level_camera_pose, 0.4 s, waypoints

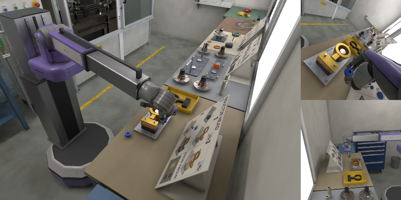R 89 614 621, 1 100 -1, 31 1 95, 21, tips 15 30 122, 25 66 123, 6 65 123, -8 28 65, -17 31 57. Camera 1594, 3 62 78, 100 -4 0
R522653405501600499531501595021t500500500i500500500m500500500r500500500l500500500

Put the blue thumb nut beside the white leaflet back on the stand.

R512655411500600500489500599006t502518493i498489497m499490496r500500499
